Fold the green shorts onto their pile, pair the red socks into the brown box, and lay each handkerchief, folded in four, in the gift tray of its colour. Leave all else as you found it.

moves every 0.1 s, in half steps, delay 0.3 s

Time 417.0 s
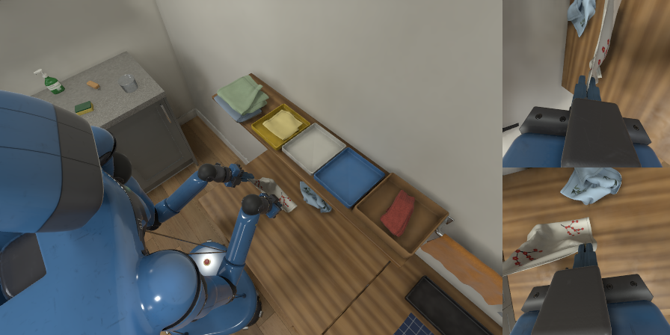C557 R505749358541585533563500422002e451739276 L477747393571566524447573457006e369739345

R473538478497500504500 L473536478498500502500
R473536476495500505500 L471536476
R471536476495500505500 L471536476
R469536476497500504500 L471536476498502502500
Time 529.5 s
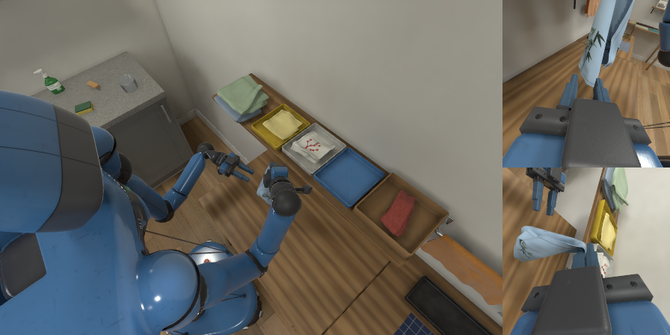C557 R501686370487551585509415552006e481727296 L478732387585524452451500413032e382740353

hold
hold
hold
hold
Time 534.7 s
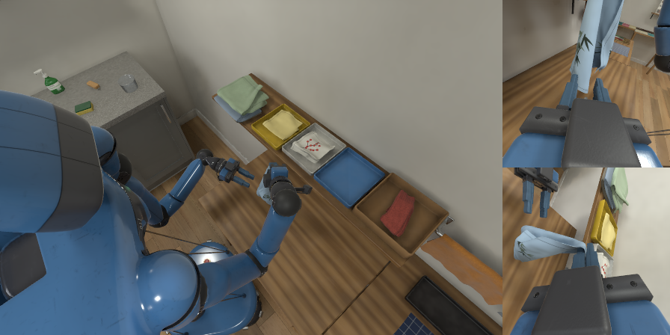C557 R501686370487551585509415552006e481727296 L479731378587521454453500412032e377740348

L500498482498498498500
hold
L500498498500500500497
L500498500
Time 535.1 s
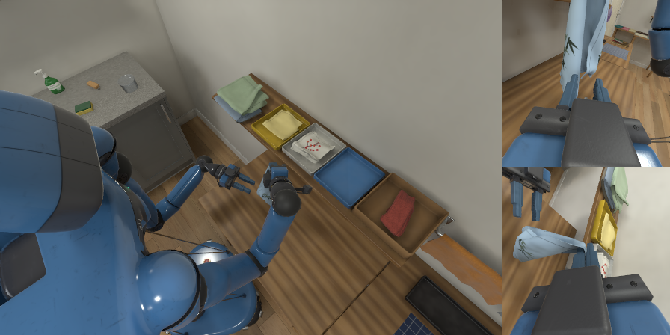C557 R501686370487551585509415552006e481727296 L479730372588518456455500411032e373740344

hold
hold
hold
hold
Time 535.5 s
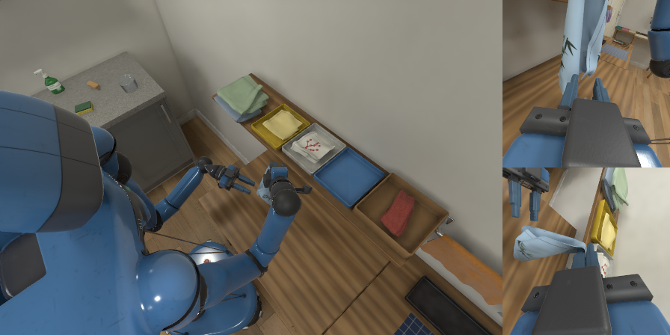C557 R501686370487551585509415552006e481727296 L479730371588518456455500411029e372739343

hold
hold
hold
hold
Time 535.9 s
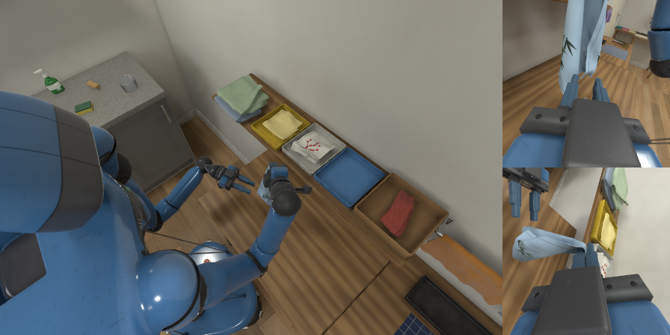C557 R501686370487551585509415552006e481727296 L479730371588518456455500411029e372739343

hold
hold
hold
hold
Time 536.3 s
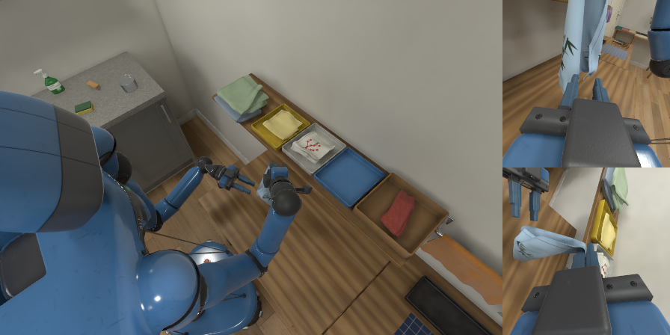C557 R501686370487551585509415552006e481727296 L479730371588518456455500411029e372739343

hold
hold
hold
hold
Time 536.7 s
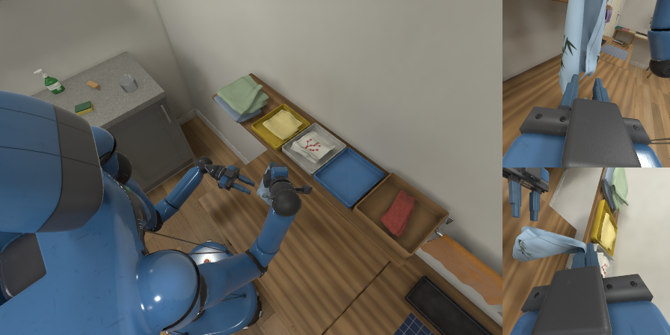C557 R501686370487551585509415552006e481727296 L479730371588518456455500411029e372739343

hold
hold
hold
hold
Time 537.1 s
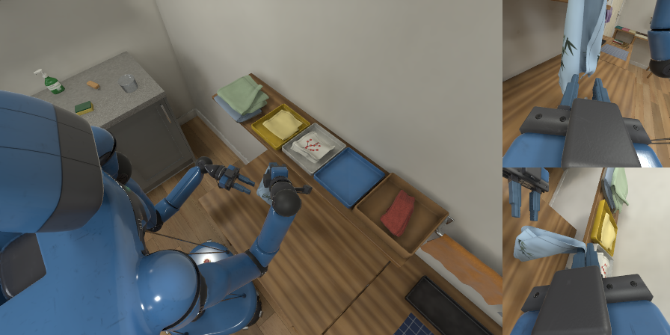C557 R501686370487551585509415552006e481727296 L479730371588518456455500411029e372739343

hold
hold
hold
hold
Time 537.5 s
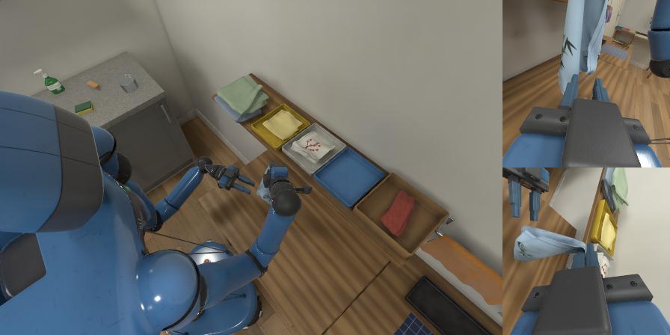C557 R501686370487551585509415552006e481727296 L479730371588518456455500411029e372739343

hold
hold
hold
hold
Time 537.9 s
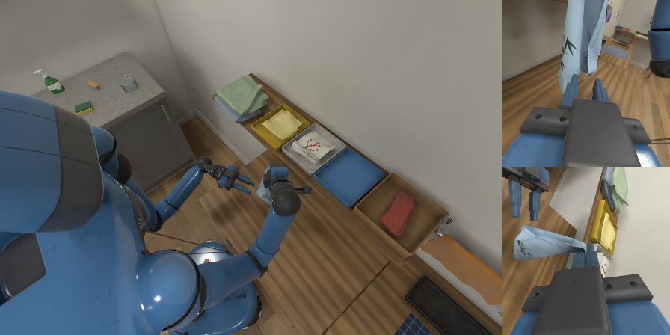C557 R501686370487551585509415552006e481727296 L479730371588518456455500411029e372739343

hold
hold
hold
hold
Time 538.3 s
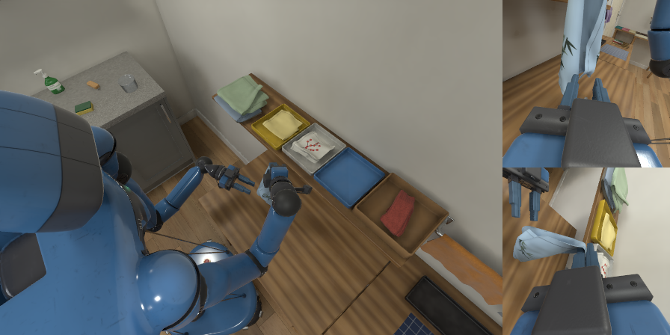C557 R501686370487551585509415552006e481727296 L479730371588518456455500411029e372739343

hold
hold
hold
hold
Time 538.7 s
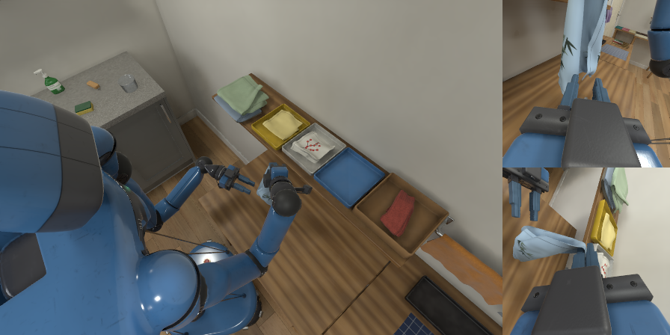C557 R501686370487551585509415552006e481727296 L479730371588518456455500411029e372739343

hold
hold
hold
hold
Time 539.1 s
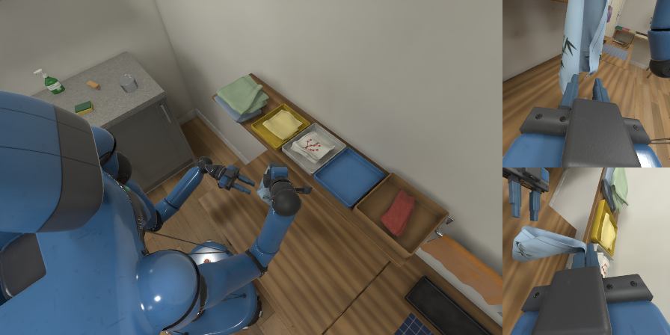C557 R501686370487551585509415552006e481727296 L479730371588518456455500411029e372739343

hold
hold
hold
hold
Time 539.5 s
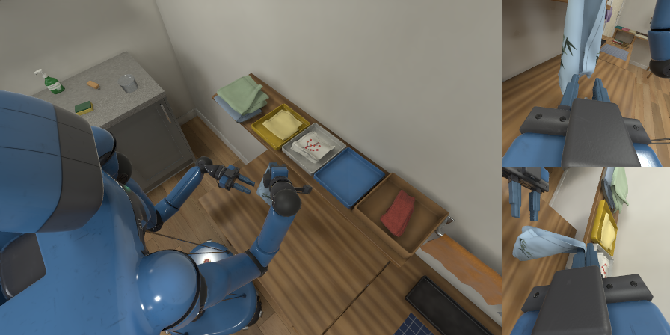C557 R501686370487551585509415552006e481727296 L479730371588518456455500411029e372739343

hold
hold
hold
hold
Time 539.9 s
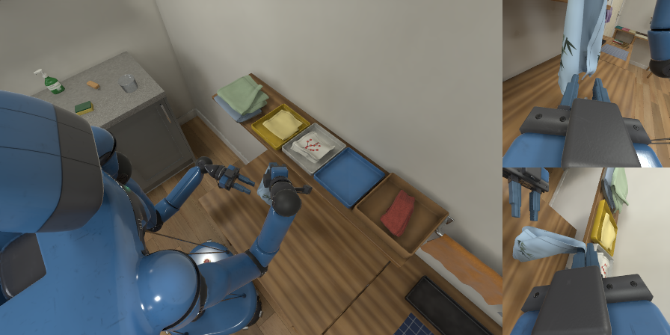C557 R501686370487551585509415552006e481727296 L479730371588518456455500411029e372739343

hold
hold
hold
hold
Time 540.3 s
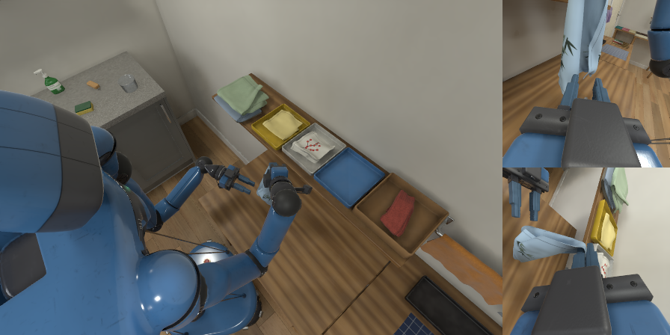C557 R501686370487551585509415552006e481727296 L479730371588518456455500411029e372739343

hold
hold
hold
hold
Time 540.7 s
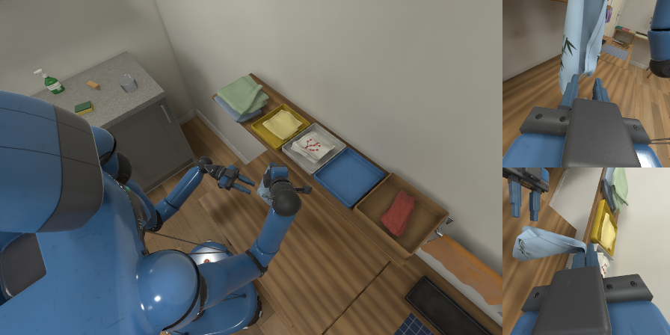C557 R501686370487551585509415552006e481727296 L479730371588518456455500411029e372739343

hold
hold
hold
hold
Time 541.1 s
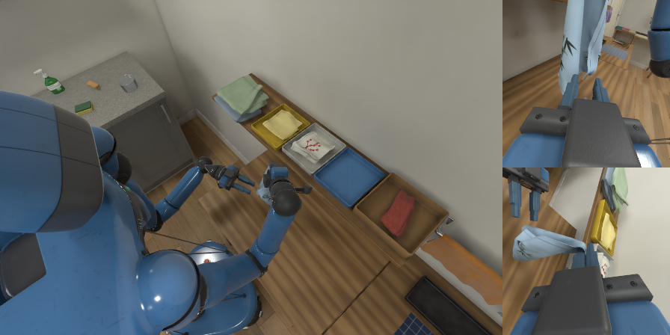C557 R501686370487551585509415552006e481727296 L479730371588518456455500411029e372739343

hold
hold
hold
hold
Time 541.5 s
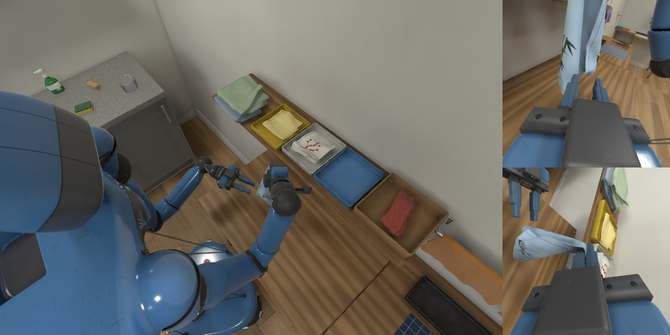C557 R501686370487551585509415552006e481727296 L479730371588518456455500411029e372739343

hold
hold
hold
hold
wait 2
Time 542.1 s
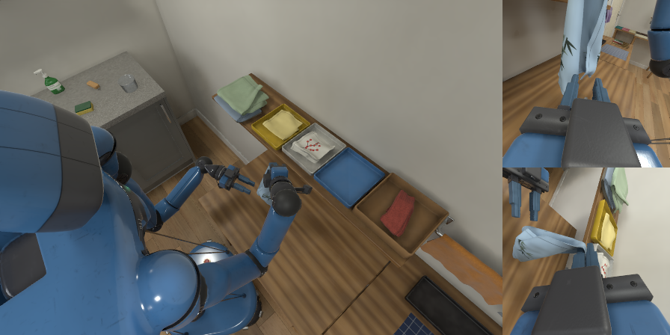C557 R501686370487551585509415552006e481727296 L479730371588518456455500411029e372739343

hold
hold
hold
hold
